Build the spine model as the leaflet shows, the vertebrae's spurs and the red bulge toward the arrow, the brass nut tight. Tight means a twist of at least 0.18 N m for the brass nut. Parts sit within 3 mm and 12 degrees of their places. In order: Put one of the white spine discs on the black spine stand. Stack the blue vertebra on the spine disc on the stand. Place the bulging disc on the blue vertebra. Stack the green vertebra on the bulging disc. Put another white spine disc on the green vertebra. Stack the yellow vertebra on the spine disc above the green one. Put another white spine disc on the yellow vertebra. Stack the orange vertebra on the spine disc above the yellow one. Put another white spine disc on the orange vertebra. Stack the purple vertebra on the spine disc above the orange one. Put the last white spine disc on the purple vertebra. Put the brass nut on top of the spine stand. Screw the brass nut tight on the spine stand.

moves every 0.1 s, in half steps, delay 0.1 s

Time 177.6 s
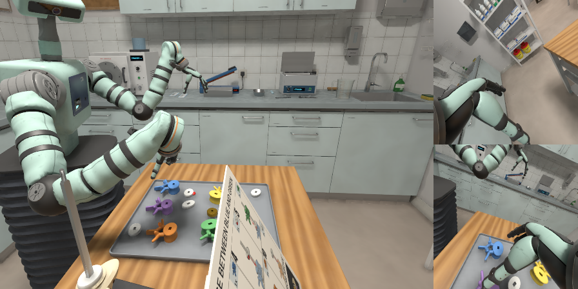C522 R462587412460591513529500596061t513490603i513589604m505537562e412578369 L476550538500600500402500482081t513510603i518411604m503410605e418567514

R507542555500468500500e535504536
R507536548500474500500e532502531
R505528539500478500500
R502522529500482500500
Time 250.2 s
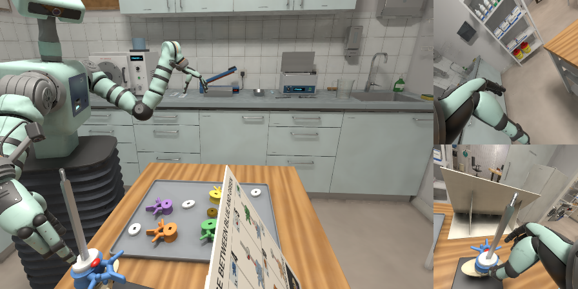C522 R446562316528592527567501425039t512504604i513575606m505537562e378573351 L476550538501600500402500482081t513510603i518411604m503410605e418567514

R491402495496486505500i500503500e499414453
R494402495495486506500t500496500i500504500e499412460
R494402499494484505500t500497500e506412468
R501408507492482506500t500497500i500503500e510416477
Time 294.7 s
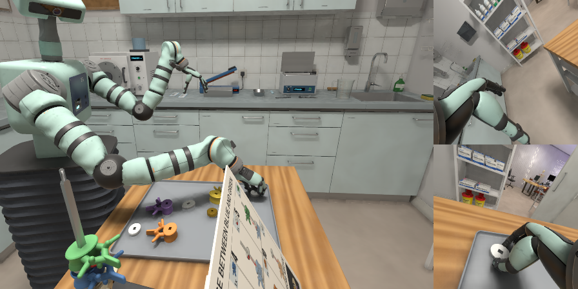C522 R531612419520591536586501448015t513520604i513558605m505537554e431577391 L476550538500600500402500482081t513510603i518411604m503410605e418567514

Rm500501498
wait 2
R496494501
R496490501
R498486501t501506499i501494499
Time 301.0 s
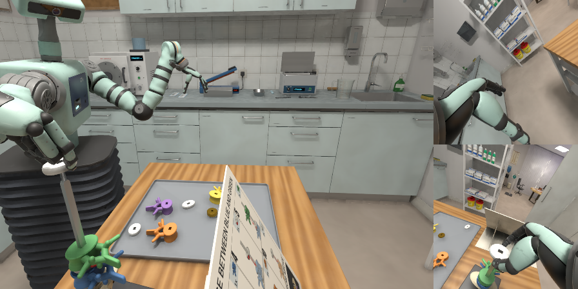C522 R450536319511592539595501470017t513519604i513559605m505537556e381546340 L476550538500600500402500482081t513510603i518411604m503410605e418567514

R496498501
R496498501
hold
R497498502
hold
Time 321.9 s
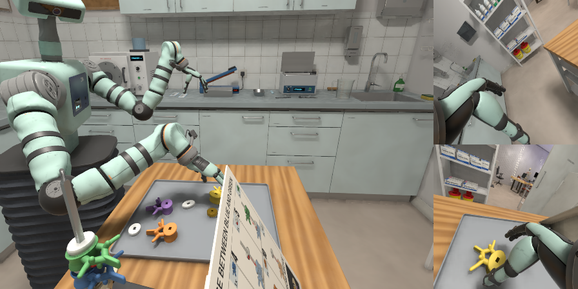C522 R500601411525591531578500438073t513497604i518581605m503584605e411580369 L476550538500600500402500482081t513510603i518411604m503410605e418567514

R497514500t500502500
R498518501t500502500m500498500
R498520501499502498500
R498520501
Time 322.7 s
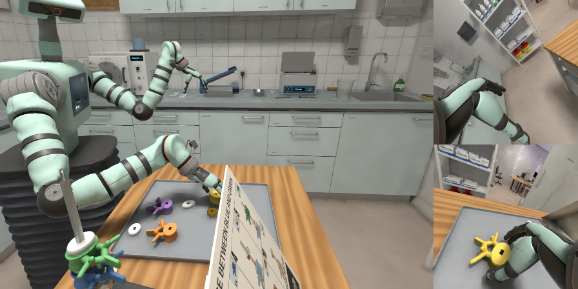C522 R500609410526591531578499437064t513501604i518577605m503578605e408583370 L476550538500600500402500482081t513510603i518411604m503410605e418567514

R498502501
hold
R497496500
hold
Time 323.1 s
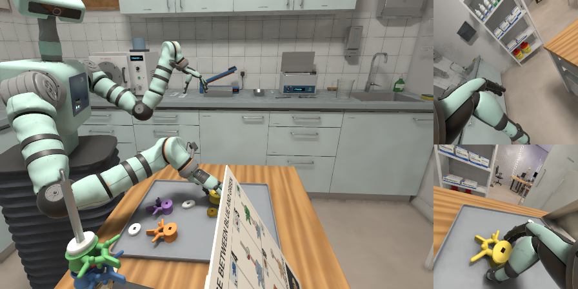C522 R500610410526591531578499437064t513501604i518577605m503578605e408583371 L476550538500600500402500482081t513510603i518411604m503410605e418567514

hold
hold
Rt500507500i500493500m500495500
hold
Ri500493500m500495500
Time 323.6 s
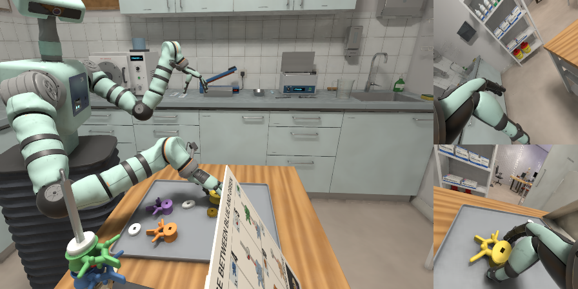C522 R500610410526591531578499437055t513506604i518572605m503574605e408583370 L476550538500600500402500482081t513510603i518411604m503410605e418567514

Rt500505500i500494500m500495500
Rt499505500i500494500m500495500
Rt500505500i500495500m500495500
Rt499500500i500499500m500495500
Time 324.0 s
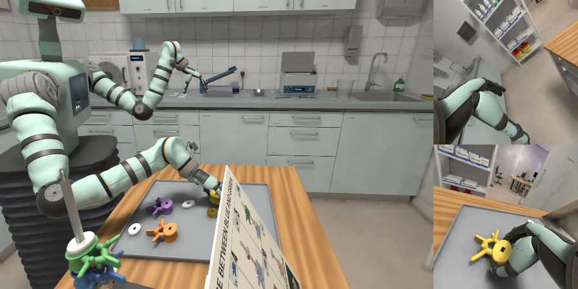C522 R500610410526591531578499437045t513510604i518566605m504568605e408583370 L476550538500600500402500482081t513510603i518411604m503410605e418567514

Rt500499500i500501500m500495500
Rm500495500
Rt500502500i500499500m500500499
Rt500508500i500496500m500500499
Rt501514499i500492499m500498499
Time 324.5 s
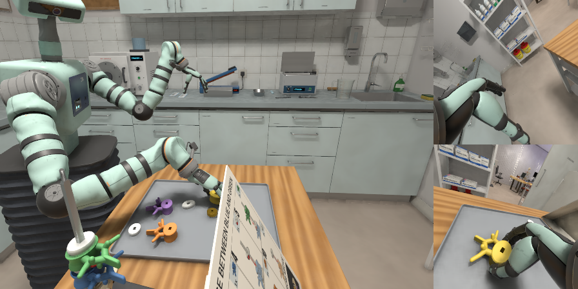C522 R500610410526591531578499437044t513509604i518567605m503565605e408583370 L476550538500600500402500482081t513510603i518411604m503410605e418567514

Rt501515498i500491499m500495499
hold
Ri499490499m500494499
hold
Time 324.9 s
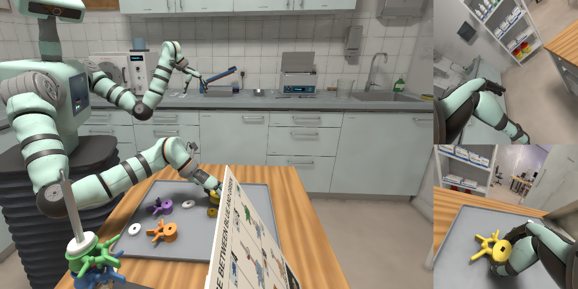C522 R500610410526591531578499437041t513512604i518566605m503565605e408583370 L476550538500600500402500482081t513510603i518411604m503410605e418567514

hold
hold
R497484502
R497470502
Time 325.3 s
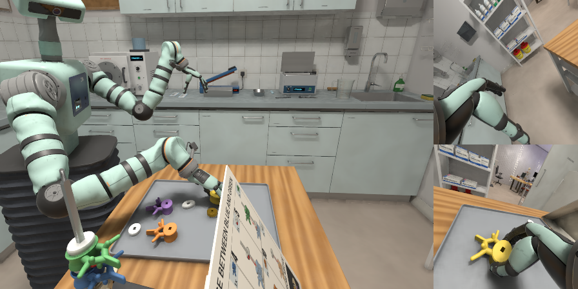C522 R500609410526591531578499437041t513511604i518565605m503564605e408583370 L476550538500600500402500482081t513510603i518411604m503410605e418567514

R497456502
R497444500e517484492
R494432495e519478488
R489424486502504499500t500514498e515476486
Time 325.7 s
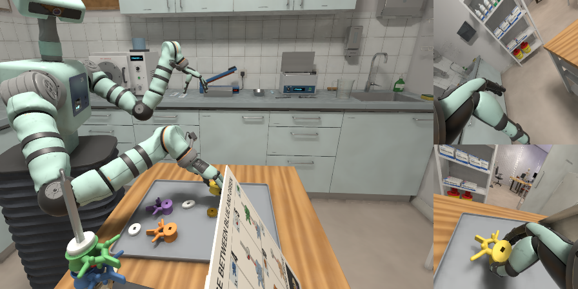C522 R499598410526591531577499437041t513511604i518565605m503564605e411580369 L476551538500600500402500482081t513510603i518411604m503410605e418567514

R479426473502506499500
R471432459503508500500
R466442450503510500500
R463450445500512500500
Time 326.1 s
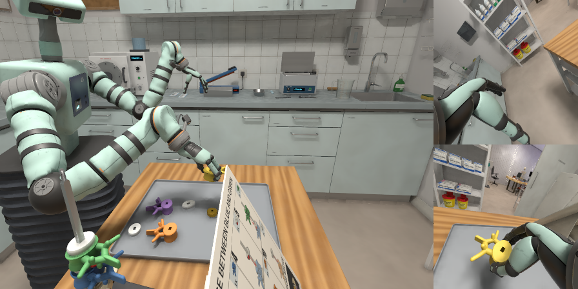C522 R494584401529591531573500432041t512511604i518565605m503564605e409575363 L476550538500600500402500482081t513510603i518411604m503410605e418567514

R460454442501514502500
R461458439503514500500
R461460439502514499500
R460460438502514499500
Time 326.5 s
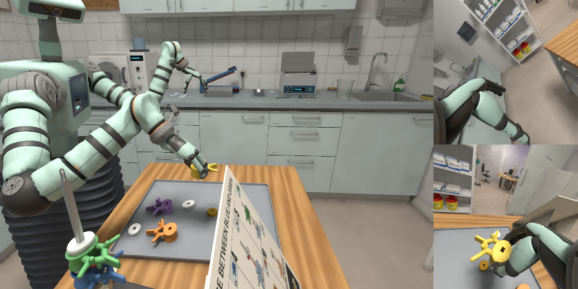C522 R486575388533590529566500425041t512511604i518565605m503564605e401570355 L476550538500600500402500482081t513510603i518411604m503410605e418567514

R458460439501514502500
R459458441501516502500
R462458441500518500500
R464456440500520500500
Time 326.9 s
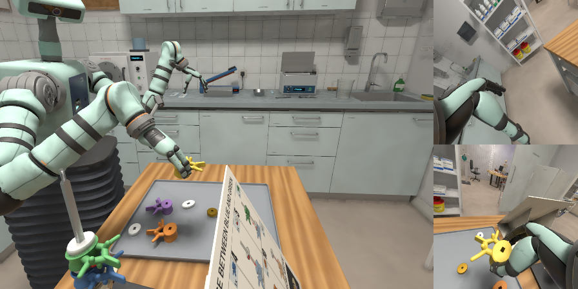C522 R478566374536589527557501418041t512511604i518565605m503564605e393564349 L476550538500600500402500482081t513510603i518411604m503410605e418567514

R464454440500520500500e471472479
R464452440500522500500e477472483
R464450440498524501500e478464482
R465448441498524501500e481458482
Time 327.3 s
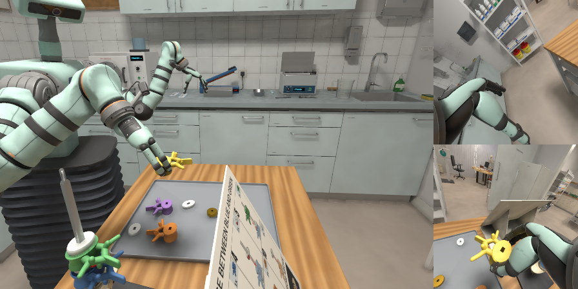C522 R470556360540589521543502410041t512511604i518565605m503564605e387557344 L476550538500600500402500482081t513510603i518411604m503410605e418567514

R466448443498524501500
R467446444498526501500
R468444446498526501500
R470444445497528502500
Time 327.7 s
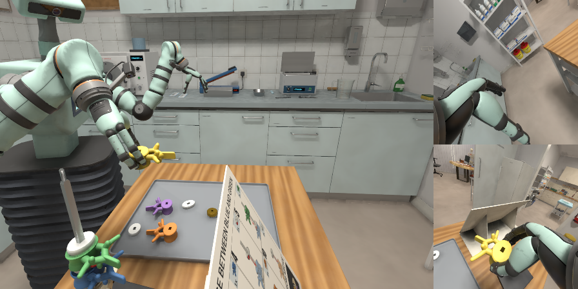C522 R464545347542590513526501403041t512511604i518565605m503564605e382547340 L476550538500600500402500482081t513510603i518411604m503410605e418567514

R470444445497530502500e483434488
R470444445500530503500e473426488
R468446446500528503500e474426492 Le501500504
R467446444497530502500e478434497
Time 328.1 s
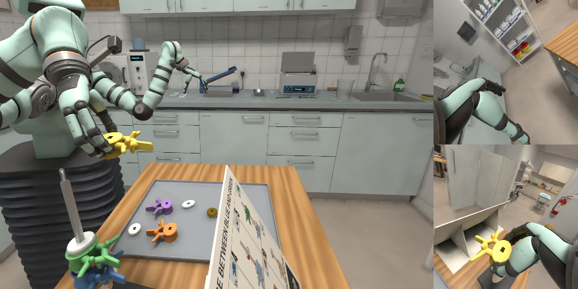C522 R457534334542591503505501400041t512511604i518565605m503564605e377532338 L476550538500600500402500482081t513510603i518411604m503410605e418567514

R467450444497530502500e480440500
R467458444497528502500e481450502
R471486456498522501500e481472502
R477510470498514501500
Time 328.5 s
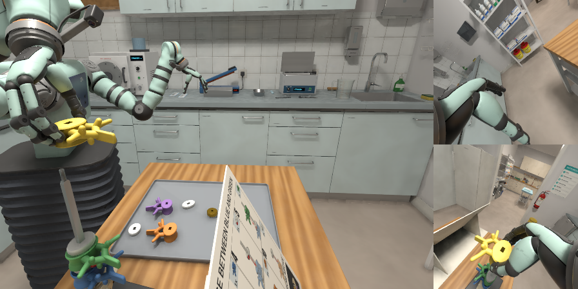C522 R451527323540591494485500401041t512511604i518565605m503564605e372522338 L476550538500600500402500482081t513510603i518411604m503410605e418567515

R484520482498508501500m501496500
R490520493
R493512500
hold
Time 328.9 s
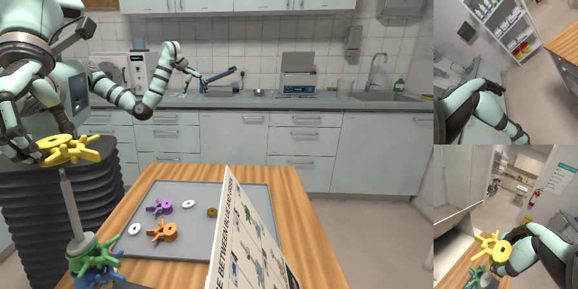C522 R449531320540591492482500402041t512511604i518565605m504565606e370525338 L476550538500600500402500482081t513510603i518411604m503410605e418567515

R497496502
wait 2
R497498502
hold
R500500503499502498500
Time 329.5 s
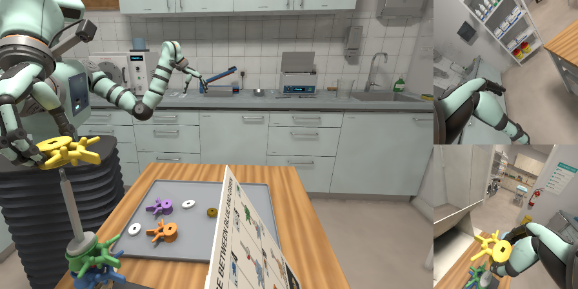C522 R449532320540591492481499402041t512511604i518565605m504565606e370525338 L476550538500600500402500482081t513510603i518411604m503410605e418567515

R500504503
R498504504
R497504502
R497504502
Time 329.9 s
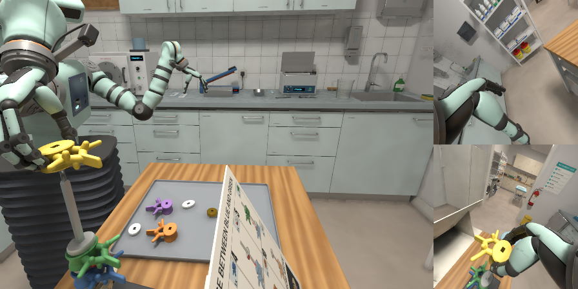C522 R449533320540591491481499402041t512511604i518565605m504565606e369525338 L476550538500600500402500482081t513510603i518411604m503410605e418567515

R497502502
R496500501
hold
R497498502
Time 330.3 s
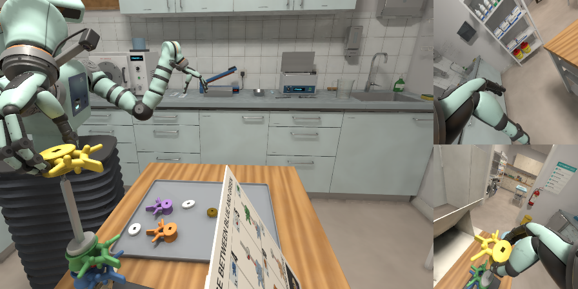C522 R449534320540591491481499402041t512511604i518565605m504565606e369526338 L476550538500600500402500482081t513510603i518411604m503410605e418567515

hold
R497498502
R497500502
hold
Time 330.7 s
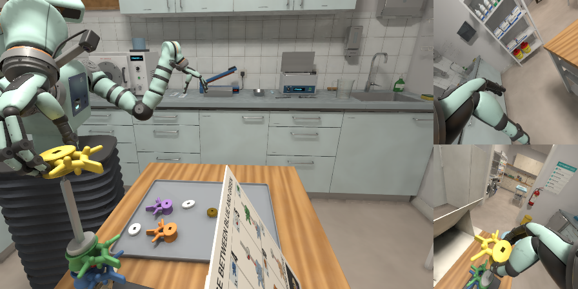C522 R449535320540591491481499402041t512511604i518565605m504565606e369526338 L476550538500600500402500482081t513510603i518411604m503410605e418567515

hold
R497498502
hold
R497500502
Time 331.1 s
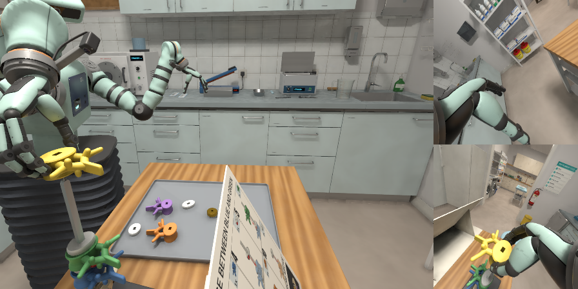C522 R449535320540591491481499402041t512511604i518565605m504565606e369526338 L476550538500600500402500482081t513510603i518411604m503410605e418567515

R497500502
R497500502
R497500502
R497500502
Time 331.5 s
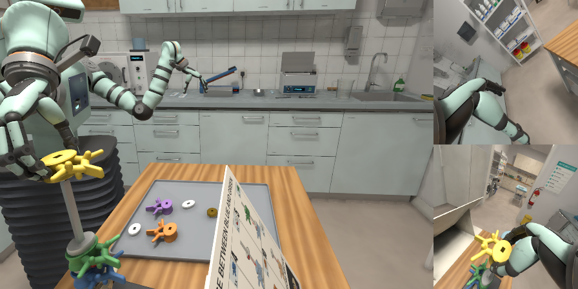C522 R449537320540591491481499402041t512511604i518565605m504565606e369527338 L476550538500600500402500482081t513510603i518411604m503410605e418567515

hold
R497498502
hold
hold
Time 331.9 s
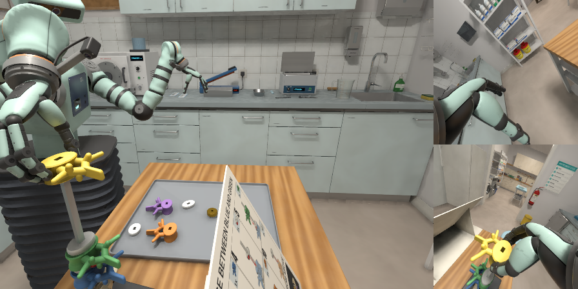C522 R449537320540591491481499402041t512511604i518565605m504565606e368527338 L476550538500600500402500482081t513510603i518411604m503410605e418567515

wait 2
R497498502
R497500502
R497500502t502514498m500495499
R497500502
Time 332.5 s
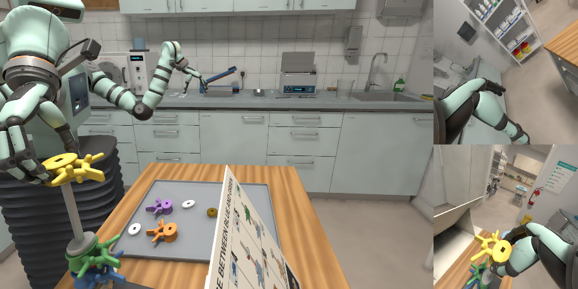C522 R449538320540591491481499402041t512511604i518565605m504565606e368527338 L476550538500600500402500482081t513510603i518411604m503410605e418567515

R497500502
R497502502
R497502502
R498500501
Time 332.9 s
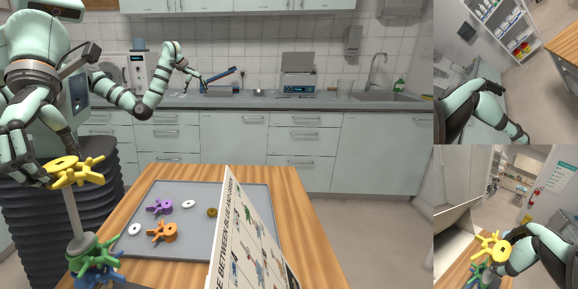C522 R449539320540591491481499402041t513511604i518565605m504565606e368528338 L476550538500600500402500482081t513510603i518411604m503410605e418567515

R498500501
R497502502
R497502502
R497502502
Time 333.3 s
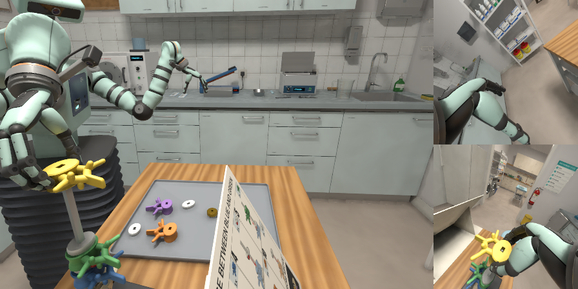C522 R449540320540591491481499402041t513512604i518565605m504565605e368528338 L476550538500600500402500482081t513510603i518411604m503410605e418567515

R497500502
R497502502
R497504502
R497506502
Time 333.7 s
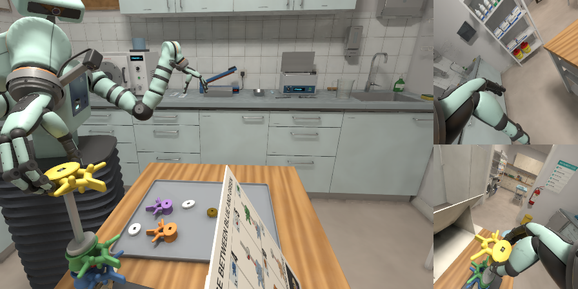C522 R449542320540591491481499402041t513512604i518565605m504565605e367529338 L476550538500600500402500482081t513510603i518411604m503410605e418567515

R497508502
R497508502
R497506502
R497506502t500514498
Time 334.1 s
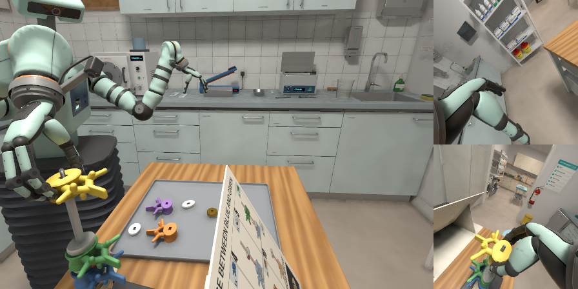C522 R449544320540591491481499402041t513512604i518565605m504565605e367530338 L476550538500600500402500482081t513510603i518411604m503410605e418567515

R497506502
R497506502
R497508502
R498508501
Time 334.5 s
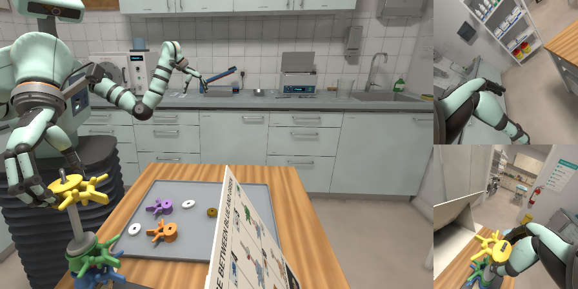C522 R449547320540591491481499402041t513512604i518565605m504565605e366531338 L476550538500600500402500482081t513510603i518411604m503410605e418567515

R498506501
R497506502
R497508502
R497508502
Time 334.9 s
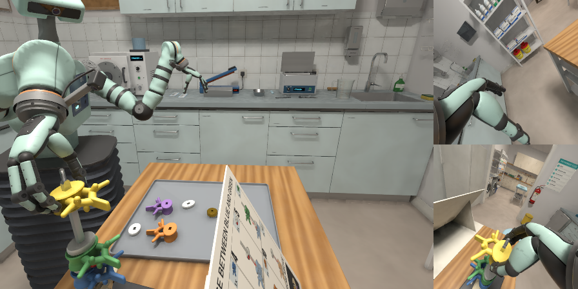C522 R449549320540591491481499402041t513512604i518565605m504565605e366532338 L476550538500600500402500482081t513510603i518411604m503410605e418567515

R497508502
R497506502
R497506502
R497508502
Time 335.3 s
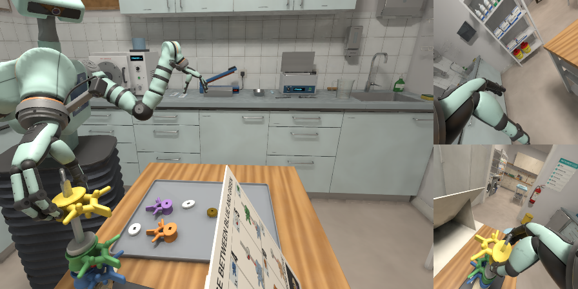C522 R449552320540591491481499402041t513512604i518565605m504565605e365533338 L476550538500600500402500482081t513510603i518411604m503410605e418567515

R497508502
R497508502
R497506502
R497506502
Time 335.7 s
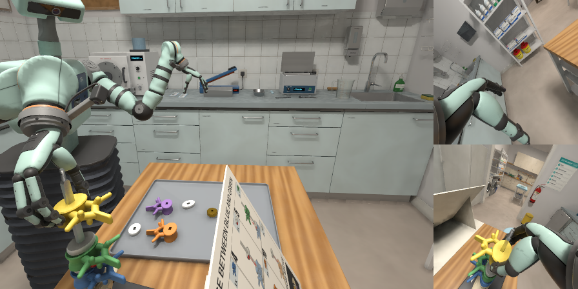C522 R449554320540591491481499402041t513512604i518565605m504565605e365534338 L476550538500600500402500482081t513510603i518411604m503410605e418567515

R497508502
R497508502
R497506502
R497506502
